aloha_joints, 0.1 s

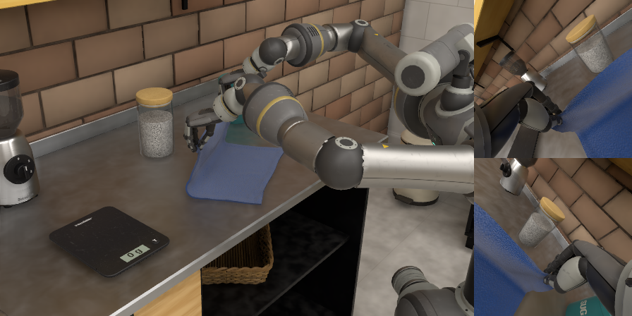R joints -17 111 54 108 64 -63 62, 717 -376 528, 15 -5 -99, 94 -30 15, 0, tips 12 29 104, 18 39 105, 3 39 106, -10 38 102, -24 40 92. L joints 126 8 -83 75 53 -68 55, 804 -110 530, 19 -6 -98, -93 30 -20, 0, tips 12 -31 105, 19 -42 106, 3 -40 105, -11 -38 103, -23 -40 92. Torso joints 125. Camera 794 1092 1093, -6 -89 -45, -100 7 1
[2.207, 0.137, -1.443, 1.314, 0.930, -1.185, 0.958, 0.00, 0.012, -0.031, 0.105, 0.019, -0.042, 0.106, 0.003, -0.040, 0.105, -0.011, -0.038, 0.103, -0.023, -0.040, 0.092, -0.295, 1.931, 0.947, 1.883, 1.119, -1.096, 1.083, 0.00, 0.012, 0.029, 0.104, 0.018, 0.039, 0.105, 0.003, 0.039, 0.106, -0.010, 0.038, 0.102, -0.024, 0.040, 0.092, 0.125]

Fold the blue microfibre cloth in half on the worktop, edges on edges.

[2.205, 0.242, -1.472, 1.557, 0.891, -1.236, 1.092, 0.00, 0.017, -0.066, 0.085, 0.014, -0.020, 0.093, 0.005, -0.031, 0.100, -0.011, -0.038, 0.103, -0.024, -0.040, 0.092, -0.253, 1.823, 0.933, 2.085, 1.014, -1.182, 1.182, 0.00, 0.017, 0.062, 0.086, 0.014, 0.021, 0.094, 0.005, 0.029, 0.100, -0.010, 0.038, 0.102, -0.023, 0.040, 0.092, 0.125]
